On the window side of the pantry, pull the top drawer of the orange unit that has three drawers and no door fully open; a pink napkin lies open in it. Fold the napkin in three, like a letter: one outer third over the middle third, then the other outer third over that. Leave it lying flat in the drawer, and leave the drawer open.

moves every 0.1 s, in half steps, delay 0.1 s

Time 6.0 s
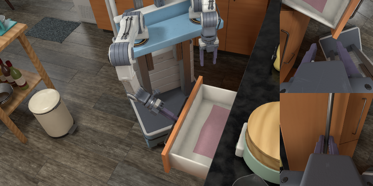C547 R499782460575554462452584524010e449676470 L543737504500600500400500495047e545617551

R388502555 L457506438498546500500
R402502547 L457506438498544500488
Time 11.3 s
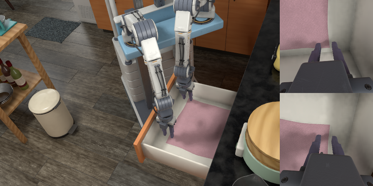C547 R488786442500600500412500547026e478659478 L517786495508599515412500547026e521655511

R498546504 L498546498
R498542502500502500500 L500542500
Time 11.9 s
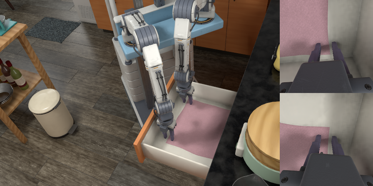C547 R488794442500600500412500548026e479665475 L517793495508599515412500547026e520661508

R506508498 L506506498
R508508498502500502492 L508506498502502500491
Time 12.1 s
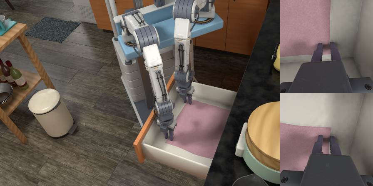C547 R488794442500600499412501548016e479665475 L517793495509599515412501548017e520661508

R508508498 L510506496
R508508498502500500495 L510506496502500500495
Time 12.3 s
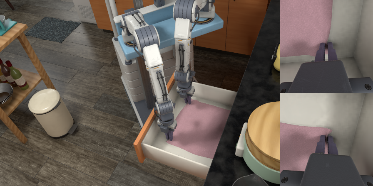C547 R488794441500600500412500548006e479665475 L517793495509599515412500548006e520661508

R508508498500500500500 L510506496
R508508498 L510506496
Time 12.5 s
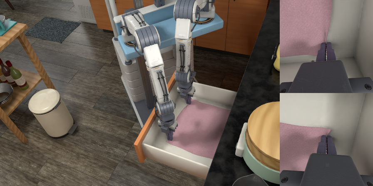C547 R489794441500600500412500548002e480666475 L518793494509598515412500548002e521661508

R508508498
R508504498 L508504498
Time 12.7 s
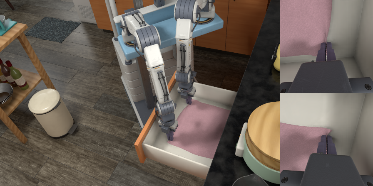C547 R490794441500600500412500548002e480666475 L518793494509598515412500548002e521662507

R508494498 L508494498
R508482498 L510482498
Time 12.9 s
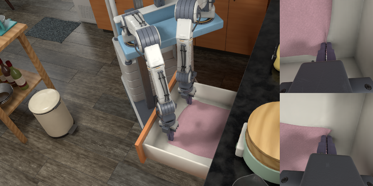C547 R490794441500600500412500548002e480666475 L519793494509598516412500548002e522662507

R508468498 L510468496
R508460498 L508460496
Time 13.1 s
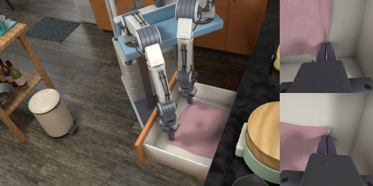C547 R491792440500600500412500548002e480666476 L520792493509598515412500548002e522661507

R506470498 L506470498
hold
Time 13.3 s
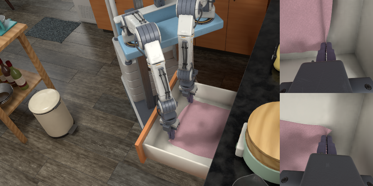C547 R491789440500600500412500548002e481663477 L520789493509598515412500548002e523658508

hold
L500498500
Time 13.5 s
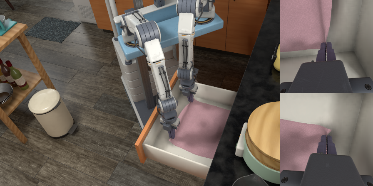C547 R492788440500600500412500548002e481662477 L521787493509598515412500548002e524657509

hold
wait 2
R480494503500498500500 L476494503494498504500
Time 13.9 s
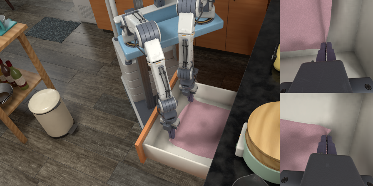C547 R492788440500600500412500548002e481662477 L521787493509598515412500548002e524656509

R464484508500496500500 L456486508488496507500
R452466508500494500500 L442468511486494507500
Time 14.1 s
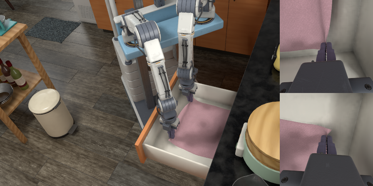C547 R490787440500600500412500548002e480662477 L519787493508599514412500548002e523656509

R456450508 L447452512488494507500
R464438510 L459438512
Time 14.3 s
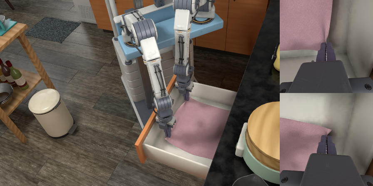C547 R486785441500600500411500546002e478659478 L514784494506599510411501546002e521654512

R472430509 L468430511
R476428511 L474428511
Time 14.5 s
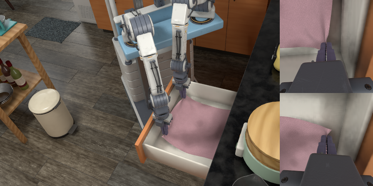C547 R484779442500600499411500546002e475655479 L511779495504600508411500545002e520649515

R478428511 L478428511
R480432511 L480432511
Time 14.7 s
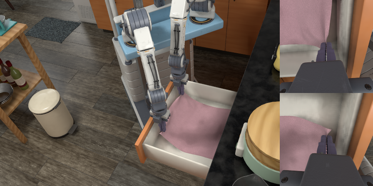C547 R482773442500600499411500546002e474650482 L509773496504600508411500545002e520645519

R482440509 L482440509
R488460507 L488458507
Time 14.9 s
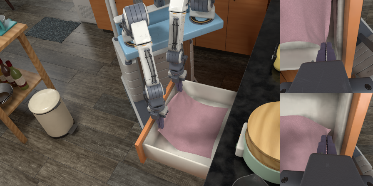C547 R480768443500600499411500546002e472645485 L507768497504600508411500545002e520641522

hold
hold
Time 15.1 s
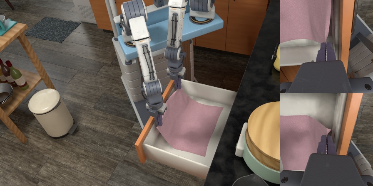C547 R479764444500600500411500546002e471642487 L506764497504600508411500545002e520638525

R500498500
R500498500500498500500
hold
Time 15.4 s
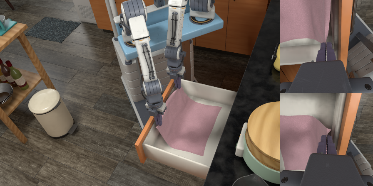C547 R479764444500600500411500546002e471642488 L506764498504600508411500545002e520637526

R500500500
hold
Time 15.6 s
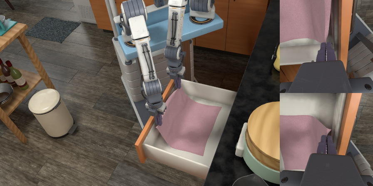C547 R479764444500600500411500545002e471642488 L506764497504600508411500545002e520637526

R504512500 L504512500
R510534500 L510534498
R518556499500502500500 L520556497
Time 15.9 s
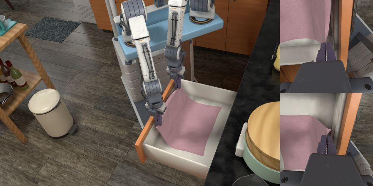C547 R479764444500600500411500545002e471642487 L506764497504600508411500545002e520637526

R526570495 L528570495
R534572490500502502500 L536572490500502502500
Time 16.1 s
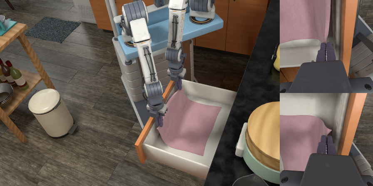C547 R480768444500600500411500545002e472645486 L507768497504600508411500545002e520640523

R541570486502500506500 L541570486502502506500
R547564482504500510500 L547564480504500510500
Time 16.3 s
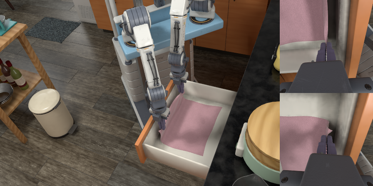C547 R483774443500600500411500546002e474649483 L510774497504600508411500545002e520644519

R551558478507500512500 L551558476505500514500
R553554474507500514500 L555554473505500514500
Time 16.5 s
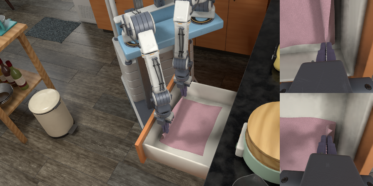C547 R486780442497600501411497546002e478655480 L514779495502600510411497546002e523648515

R553550474507500514500 L553550474505500514500
R549544476505500512500 L549544476504500510500
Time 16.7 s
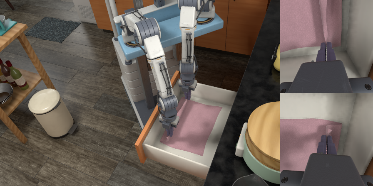C547 R491784440494600503411493546002e482661478 L518784493497599511411493546002e527652511

R541536480502500508500 L541536480504500508500
R531526485502500504500 L531526485
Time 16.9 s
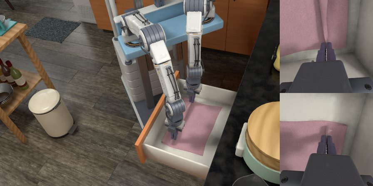C547 R495788438490599505412489545002e486667477 L522788491494599513412489545002e531656507

R520516489 L522514489502500504500
R514506493500500498514 L514506493500500500514
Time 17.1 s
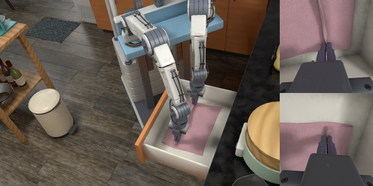C547 R498791436488599506412487545002e488671476 L525790489492599514412487545002e534659505

R510502496498500494500 L510500496498500494500
R512500489493500488500 L514500499493500486500
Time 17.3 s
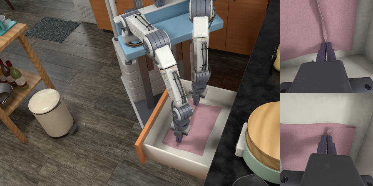C547 R499792435488599506412487545010e489673476 L526791489492599514412486545013e536659505

R513500479489500480500 L524500503489500480500
R515502471487500477500 L532502505487500477500
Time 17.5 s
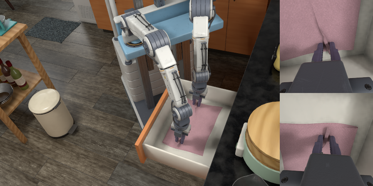C547 R500792435491599505412489546016e488672476 L527791488495599513412489546016e535659505

R513508471487500475500 L530508505487500475500
R509508478489500478500 L520508503489500478500
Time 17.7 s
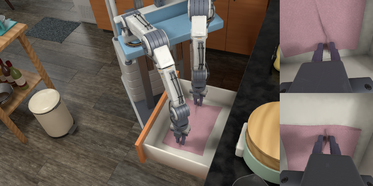C547 R501792433497600502411497546016e487671475 L530791489501600509411496546016e534658506

R505504488
R506488496 L508488498
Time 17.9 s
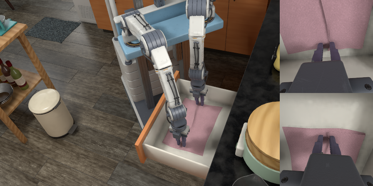C547 R502792431504600498411504546016e485671475 L532792489508600506411504546015e532658506

R510462498500500502500 L508464494500500500500
R528452491500500506500 L523452483502500504500
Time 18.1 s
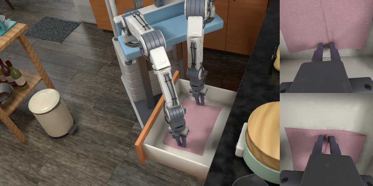C547 R502792430506600497411507546016e484671475 L533792489510599505411507546016e531658506

R553456482498500508500 L547458470504500506500
R579474472494500510510 L570474455504500506510
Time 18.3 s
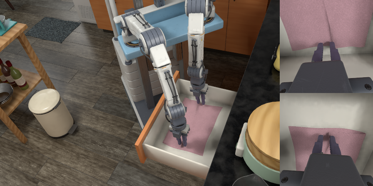C547 R504788430505600497411506546016e485668476 L534788488509599505411506546016e532655508

R595488466494500510500 L586488444502500506500
R595496468492500510500 L584496444502500506500
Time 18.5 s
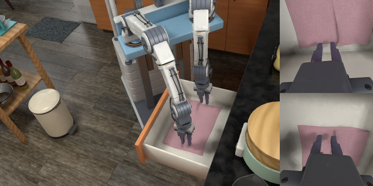C547 R509786428502600496411504546026e489669477 L539786485507600506411504546026e537654507

R583498470494500510500 L576500450502500506500
R561498479 L556500463
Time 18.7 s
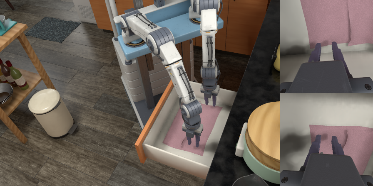C547 R517785425499600494411502546026e494673478 L546785480506600507411502546026e544655506

R535498486
hold
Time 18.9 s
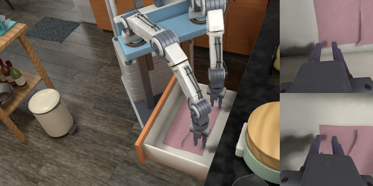C547 R523785422497600493411500545026e497677479 L551785477504600508411500546026e548656505

R504500498498500500500
hold
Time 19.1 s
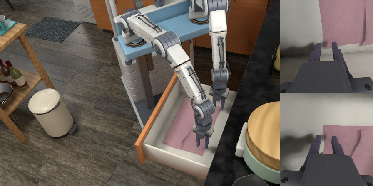C547 R525785422496600493411500546026e498679479 L553785476504600508411500546026e549657505

hold
hold
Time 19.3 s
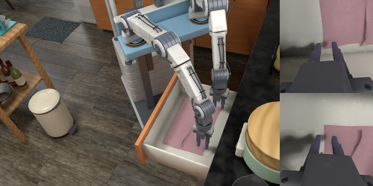C547 R525785422496600492411500546026e498679479 L553785476504600508411500546026e549657505

R500522500 L502520500
R498542500 L504540498
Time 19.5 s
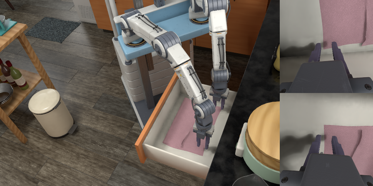C547 R525785422496600492411500546026e498679479 L553785476504600508411500546026e549657505

R498554502 L504554498
R498550500 L502550498
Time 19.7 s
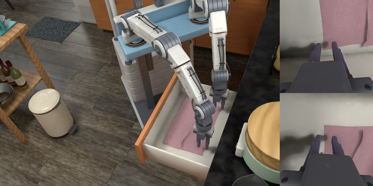C547 R525788422496600492411500546026e499681479 L553787476504600508411500546026e549659504

R500532500 L500534500
R500518500
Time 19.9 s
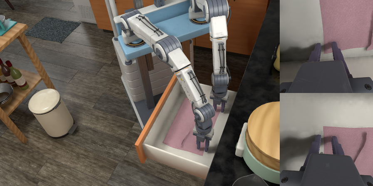C547 R525792422496600492411500546026e499684478 L553792475504600508411500546026e550662502

R498508502 L498506500
R496508502500500500491 L496506502500500500491
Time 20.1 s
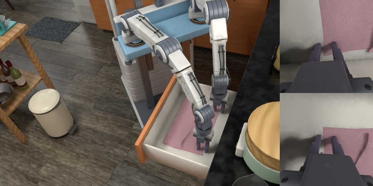C547 R525793422496600492411500546026e499686478 L553793475504600508411500546025e550664502

R492508504 L494506504
R492508504500500500492 L492506504500500500492
